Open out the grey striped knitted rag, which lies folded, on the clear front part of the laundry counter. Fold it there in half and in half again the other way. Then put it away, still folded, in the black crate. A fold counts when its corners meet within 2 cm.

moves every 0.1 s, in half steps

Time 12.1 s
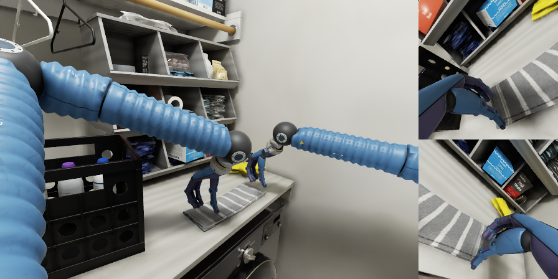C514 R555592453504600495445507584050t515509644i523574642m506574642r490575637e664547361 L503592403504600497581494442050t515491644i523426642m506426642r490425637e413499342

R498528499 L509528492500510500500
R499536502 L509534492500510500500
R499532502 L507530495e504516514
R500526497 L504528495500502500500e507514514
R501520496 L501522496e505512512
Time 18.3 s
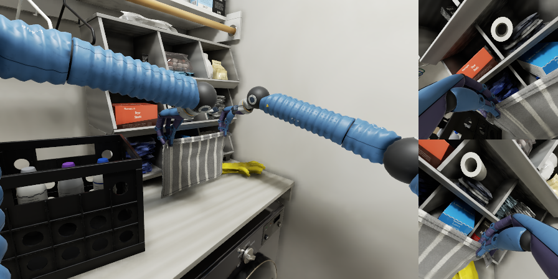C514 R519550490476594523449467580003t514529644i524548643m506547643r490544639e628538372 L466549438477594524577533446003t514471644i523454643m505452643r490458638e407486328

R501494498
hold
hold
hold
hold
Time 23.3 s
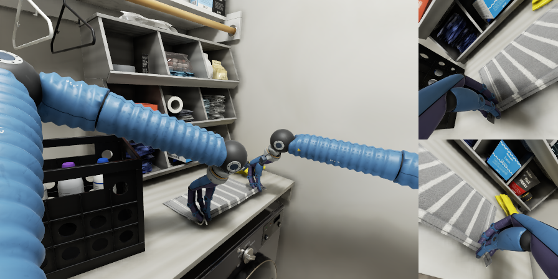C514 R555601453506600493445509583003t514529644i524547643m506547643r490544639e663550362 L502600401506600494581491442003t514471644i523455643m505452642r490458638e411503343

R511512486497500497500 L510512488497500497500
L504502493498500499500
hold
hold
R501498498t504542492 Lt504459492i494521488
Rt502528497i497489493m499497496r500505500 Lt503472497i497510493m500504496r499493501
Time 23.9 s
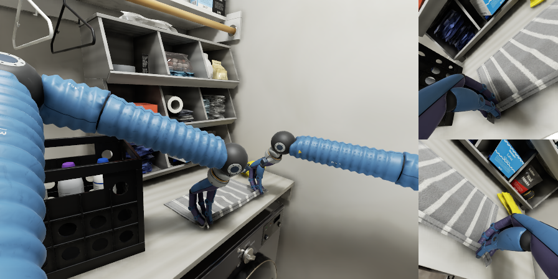C514 R556602452506600492445510583003t514529644i524547643m506547643r490544639e664551361 L503601400507599493581490442003t514471644i523455643m505452642r490458638e411504344

Rt501502501i499509498m500513499r500513500 Lt501498501i500490498m501488499r499483501
Rt500484500i500519499m500521499r500525499 Lt501516500i500482499m501479499r500477500
Rt500478499i500522500r500522499 Lt500523499i500478499m500481499r501477499
Rt500480498i500517501m500514500r500514499 Li499482501r501487499
Rt500493499i499507500m500506500r500505499 L501496498t500507499i500491500r500494499
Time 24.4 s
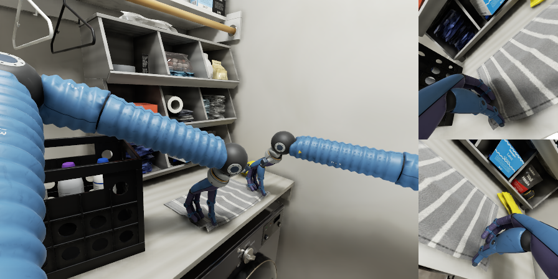C514 R556602452507599492445510583043t515512644i524571642m506569642r489571638e664551361 L503601400507599493581490442044t515488644i523430642m506429642r490429638e411504344

Rt500499500 Li500499500
Ri500499500 Lt500499500i500501500m500501500r500499500
hold
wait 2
R498474496 L500476503
R495452491500502500500 L500454513500498500500
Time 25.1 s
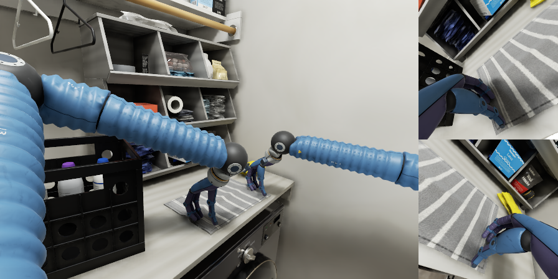C514 R556601452507599492445510583046t515511644i523572642m506572642r489572637e664550361 L503600400507599493581490442045t515488644i523429642m506429642r490428637e411503344

R492436481502512501500 L501438534502488501500
R491436470503524500500 L498434556503476503500e535478511
R492446462504536501500 L499446574502462504500e555480524
R493460458505546504500 L499460587502452504500e568492537
R491472457505552504500 L499472595503446505500e576502547
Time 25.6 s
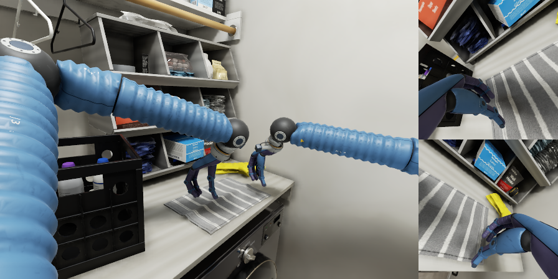C514 R554587445503600494468507594046t515511644i523572642m506572642r489572637e665541360 L502586416507600496593492465045t515488644i523429642m506429642r490428637e420498347

R486480455505554504500 L498480597503444505500e580510550
R470488452505556504500 L496490593503442505500
R455498450505558504500 L495500589503440505500
R438510449503560505500 L495512581502438504500
R430520450504558508500 L495520576502440501500e576550552
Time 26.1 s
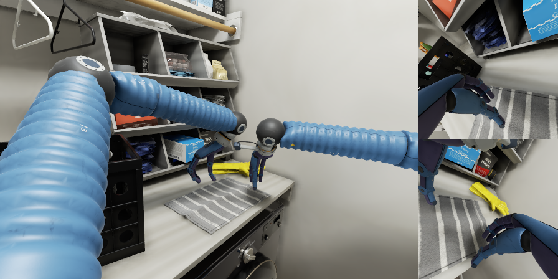C514 R544586433496600498519503598046t515511644i523572642m506572642r489572637e657535362 L501585441503600500598497519045t515488644i523429642m506429642r490428637e439504359

R433522458505552507500 L496522564502446501500e568548543
R441520465503544505500 L497518551502456501500
R458512473502532504500 L499512536503468500500
R472508480500520503500 L499506523503478500500
R487502487500510500500 L502500510
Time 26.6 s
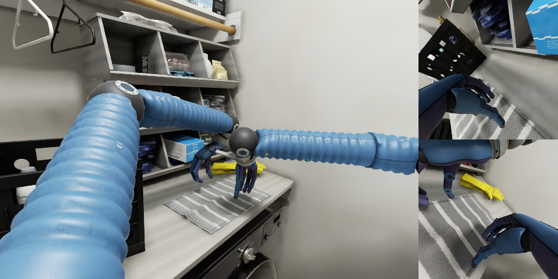C514 R531591426491600503552502586046t515511644i523572642m506572642r489572637e642536368 L500591455503600502585496553045t515488644i523429642m506429642r490428637e450513367

hold
hold
L501496496500500500500
hold
R503508497499502502500 L500508497500498500500
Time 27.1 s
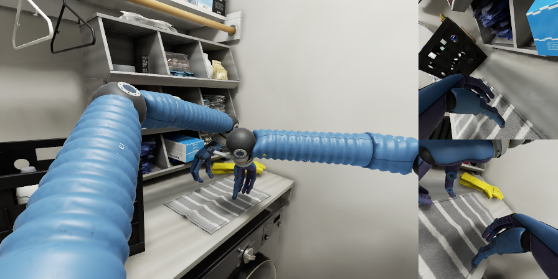C514 R530591425492600503553502585046t515511644i523572642m506572642r489572637e641536368 L500591455503600502584496554045t515488644i523429642m506429642r490428637e451513367

R504528498499508502500 L500528497500494500500
R505542497500510500500 L500542497500490500500
R504542498500510500500 L500542497500490500500e514530514
R504536498 L501536496500494500500
R503530497 L501530496
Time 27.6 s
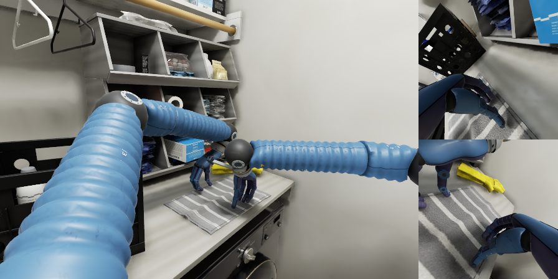C514 R531601425492600503558503581046t515511644i523572642m506572642r489572637e641541370 L500601455503600502580496559045t515488644i523429642m506429642r490428637e451518369

R504520495 L501520496
hold
R501504496m500499501
Lm500499501
L501500498t500501500
Li500500501
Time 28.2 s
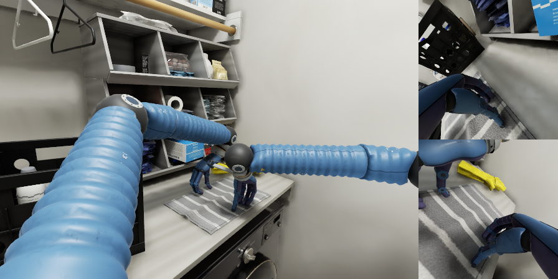C514 R531603425491600503558503581045t515511644i523571642m506572642r489572637e641542370 L500603455503600502580496559045t515489644i523429642m506429642r490428637e451520369

Rt499500500
Rt499502500i500499500m500498500r500499500 Lt500498500i500501500m500501500r500502500
Rt499505500i500495500m500495500r500495500 Lt500495500i500504500m500505500r500505500
Li500506500
Rt499505500i500495500m500496500r500495500 Lt500495500m500505500r500505500
Rt500505500i500495500m500496500r500495500 Lt500495500i500505500m500505500r500505500
Rt500505500i500495500m500496500 Lt500495500i500505500m500505500r500505500
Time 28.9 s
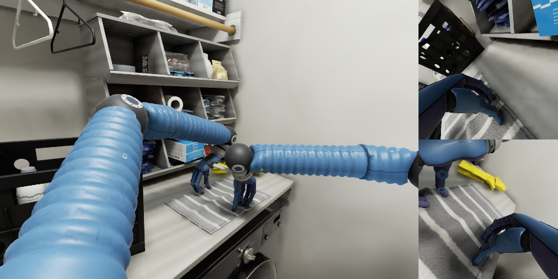C514 R531603425491600503558503581036t515515644i523565642m506566641r489566637e641542370 L500603455503600502580496559033t515483644i523435642m506435642r490435637e451520369

Rt499500500i500495500m500496501r500495500 Lt500495500i500505500m500505500r500505500
Rt500499500i500495500m500496501r500496500 Lt500495500i500505500m500505500r500505500
Ri500495500m500496501r500496500 Lt500495500i500505500m500505500r500505500
Ri500495500m500495500r500495500 Lt500495500i500505500m500505500r500505500
Ri500495500m500495500 Lt500495500i500505500m500505500r500505500
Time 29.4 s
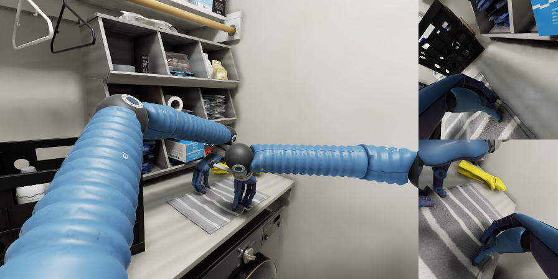C514 R531603425491600503558503581029t515514644i523557642m506559642r489559637e641542370 L500603455503600502580496559020t515478644i523443642m506443642r490443637e451520369

Ri500495500m500495500r500495500 Lt500495500i500505500m500505500r500505500
Ri500495500m500496500r500495500 Lt500495500i500505500m500505500r500505500
Ri500495500m500496500r500495500 Lt500495500i500505500m500505500r500505500
Ri500494500m500496501r500495500 Lt500495500i500505500m500505500r500505500
Ri500494500m500496501r500495500 Lt500495500i500506500m500505500r500505500
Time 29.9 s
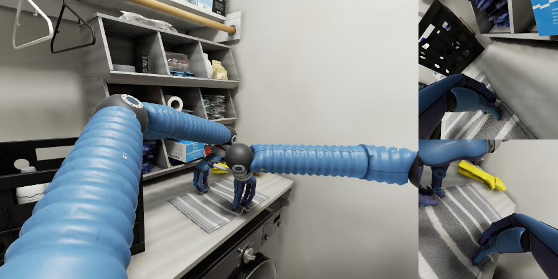C514 R531603425491600503558503581022t515514644i524550642m506552642r489551637e641542370 L500603455503600502580496559009t514474644i523450643m506450642r490451638e451520369

Ri499494500m500495500r500495500 Li500506500m500505500r500505500
Ri499494500m500495500r500495500 Lt501500500i500506499m500505500r500505500
Rm500495500r500495500 Li499502499m500506499r500504500
Ri500497499m500495500r500496500 Lt501492500i498506497m500502498
Rt500506501i499496498m500499500 Lt502475499i496512494m500505496
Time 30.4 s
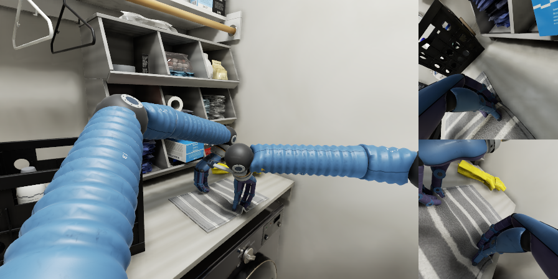C514 R531603425491600503558503581014t515514644i523542643m506543642r489543637e641542370 L500603455503600502580496559006t514475644i523454643m506455643r490458638e451520369

Rt500523500i497490494m499496497 Lt503460495i495519490m499509494
Rt501538498i495484490m499493495 Lt504456492i494521488m499511493
Rt502543496i494482489m499491495
Rt503541496i494482490m500491496
Li494522488
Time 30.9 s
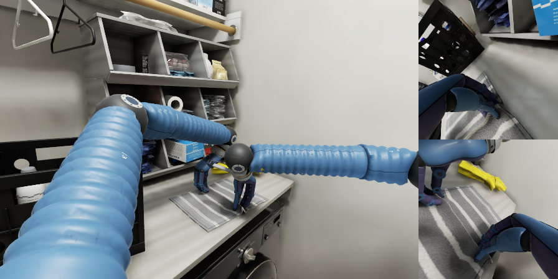C514 R531603425491600503558503581005t515521644i522540641m505541640r489542637e641542370 L500603455503600502580496559002t514471644i524454643m505454642r490458638e451520369

Rt503541496m500491496 Lt504458492i493522488
Rm499490495 Lm500513494
hold
Rt502541495
hold
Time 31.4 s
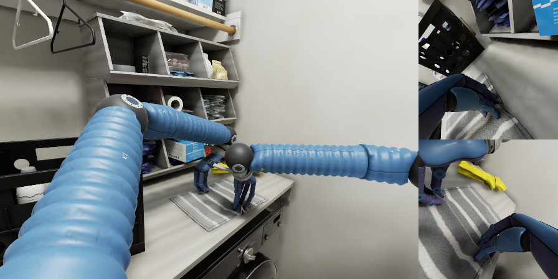C514 R531603425491600502558503581004t515521645i523540642m508541641r489542637e641542370 L500603455503600502580496559002t514471644i524455643m507454642r490458638e451520369

R501492498503502500500 L500486497500502500500
R499468494503504500500 L498464496503504500500
R495436488504504501500 L496432492505508497500
R490404481503506503500 L496402486507514495500e482452478
R483390473503506503500e483424489 L489388478508516494500e474444471
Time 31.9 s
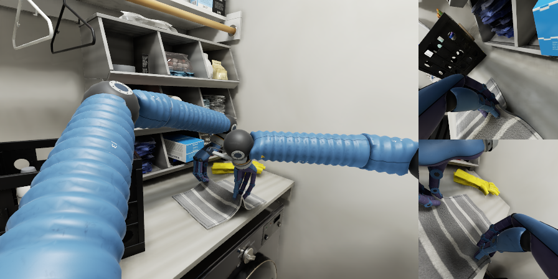C514 R529589423490599505562502579004t515522645i523540642m508541641r489542637e640536369 L499589454506600505585492553002t514471644i524455643m507454643r490458638e447513366

R475386467503504503500e477404484 L480388471508514494500e464446465
R466394459505502504500e471398479 L468396463506510492500e449454461
R459402456505502504500e465406479 L457402457506510492500e439458455
R457412457503500503500e466426482 L456412456506508492500e437464454
R461424460503500503500e465430479 L459424459508506494500e443472456
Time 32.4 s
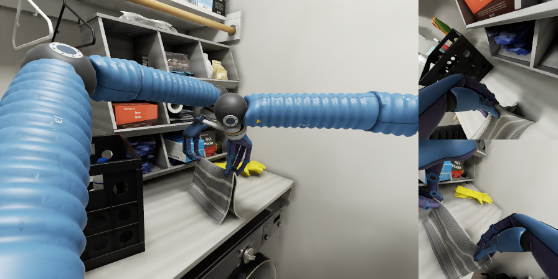C514 R519564413487599509563501578004t515522645i523540642m508541641r489542637e633511363 L489563444513598512588483544002t514471644i524455643m507454643r490458638e431498353

R470440467e472436477 L468440466507504495500e461472463
R482454475500500503500e479458485 L480456474503504497500e486466470
R493472484 L493472484e502470481
R501488493 L499486494
L504494498500500500500
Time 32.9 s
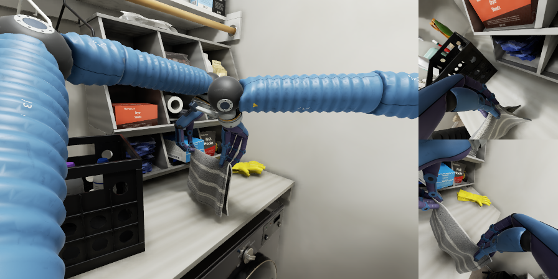C514 R515556409486599510563501578004t515522645i523540642m508541641r489542637e629500359 L485556440515598513589480542002t514471644i524455643m507454643r490458638e426490345

L501498498
R500496497
hold
hold
L504494495
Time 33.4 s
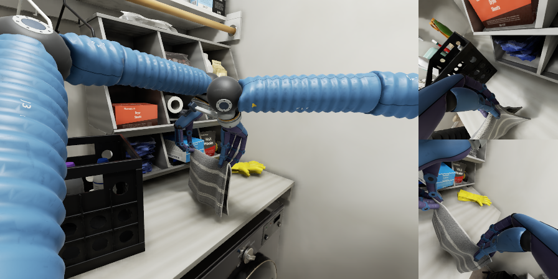C514 R514556409486599510563501578004t515522645i523540642m508541641r489542637e628500360 L485556440516598513589480542002t514471644i524455643m507454643r490458638e425490344

R505494497 L505494494
hold
R504496495
hold
hold
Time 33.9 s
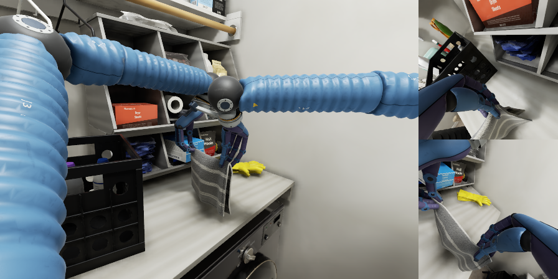C514 R515556408486599510563501578004t515522645i523540642m508541641r489542637e629500359 L485556440516598513589480542002t514471644i524455643m507454643r490458638e425490344

L503496497
hold
hold
hold
hold
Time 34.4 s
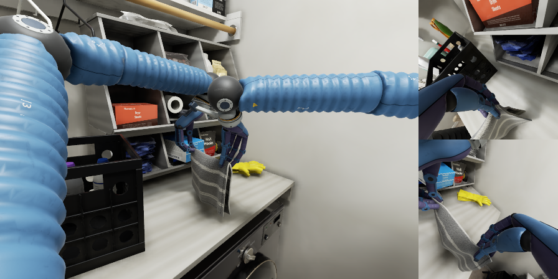C514 R515556408486599510563501578004t515522645i523540642m508541641r489542637e629500359 L485556440516598513589480542002t514471644i524455643m507454643r490458638e425490344

hold
hold
hold
hold
hold
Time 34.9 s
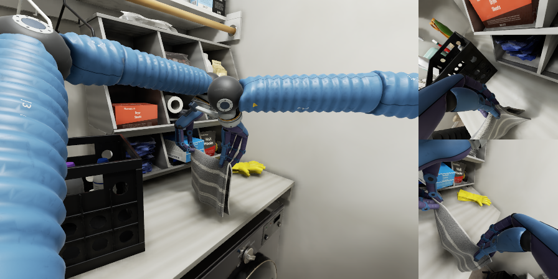C514 R515556408486599510563501578004t515522645i523540642m508541641r489542637e629500359 L485556440516598513589480542002t514471644i524455643m507454643r490458638e425490344

hold
hold
hold
hold
hold
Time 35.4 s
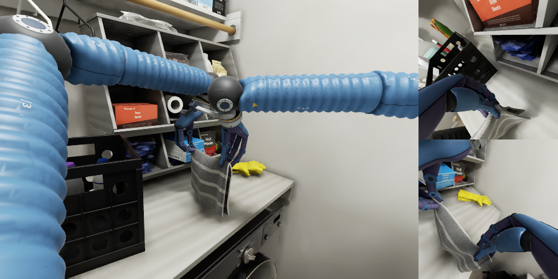C514 R515556408486599510563501578004t515522645i523540642m508541641r489542637e629500359 L485556440516598513589480542002t514471644i524455643m507454643r490458638e425490344

hold
hold
hold
hold
hold
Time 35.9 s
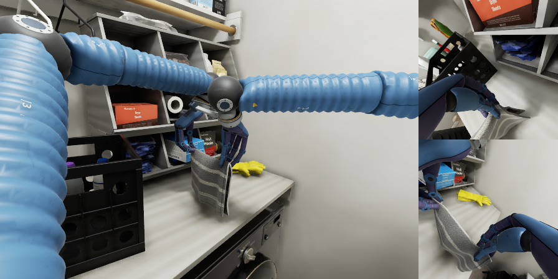C514 R515556408486599510563501578004t515522645i523540642m508541641r489542637e629500359 L485556440516598513589480542002t514471644i524455643m507454643r490458638e425490344

hold
hold
hold
hold
hold
hold
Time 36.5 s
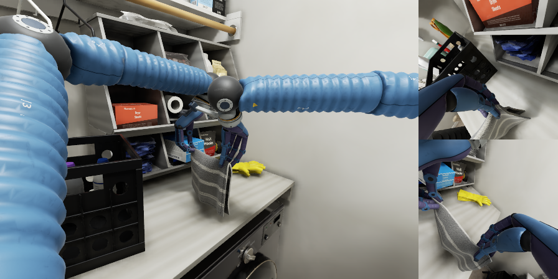C514 R515556408486599510563501578004t515522645i523540642m508541641r489542637e629500359 L485556440516598513589480542002t514471644i524455643m507454643r490458638e425490344

hold
hold
hold
hold
R514512509500500503500 L514512509499500502500
R528530520502500504500 L526530522497500503500
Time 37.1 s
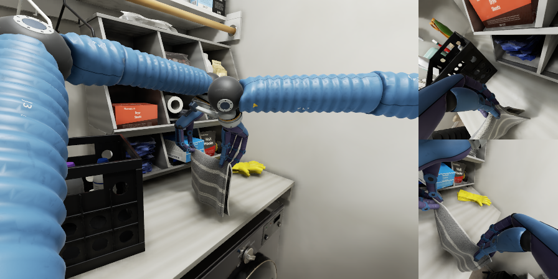C514 R515557409486598510563501578004t515522645i523540642m508541641r489542637e630501360 L486556440515598513589481542002t514471644i524455643m507454643r490458638e426490345

R545548534501500506500 L543548535495500506500
R551558542501500508500 L551556542494500508500
R554562544500500510500 L554562544494502508500i493522488e582540557
R553562543500500510500 L551562545495502506500e582542554
R551562542501500508500 L551560542496502507500
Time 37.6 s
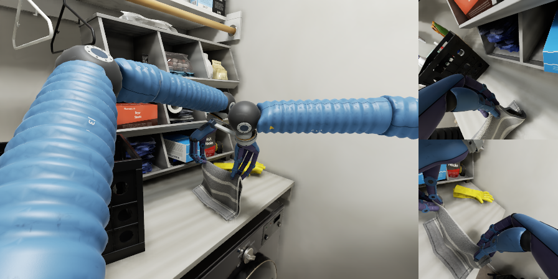C514 R527573420479597510563506578004t515522645i523540642m508541641r489542637e642513361 L498572452510599507590488542002t514471644i524455643m507454643r490458638e444499358

R551560542501500508500 L550558543496502507500t504458492
R551562542499500507500 L550560543495504506500
R553560543499500507500 L551560545496504505500
R549556541499500507500 L548554542498502506500m498514493
R545548537501502508500 L545548537498502506500e593560535
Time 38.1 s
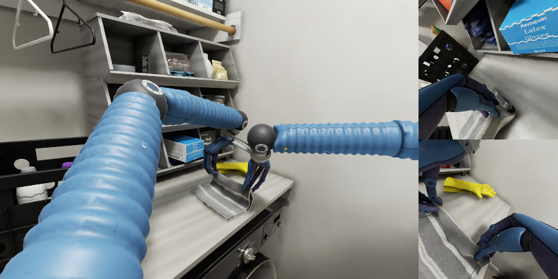C514 R540589432472596509562511578004t515522645i523540642m508541641r489542637e654525361 L510589463504600502591495540002t514471644i524455643m507453643r490458638e464513369

R540538536499502507500 L542540534496502505500
R540534533498500506500 L539534535496500505500
R537530533498500506500 L537532533496500505500
R536532532498500506500 L534530531498500506500
R530526527499500504500 L528524526499500504500
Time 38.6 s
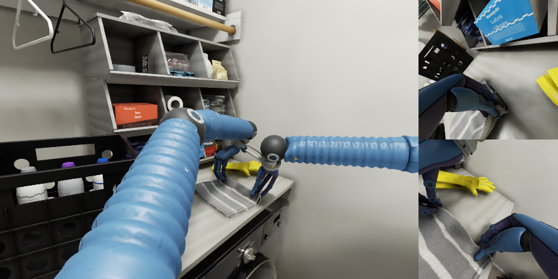C514 R551599442467594507562516577004t515522645i523541642m508541641r489542637e662534360 L521599473499600498592502540001t513470644i524455643m505453643r490458638e486528375

R519516518500500503500 L520516519499500504500
R508506509 L508506506
L500502497
L494496495501500498500
hold
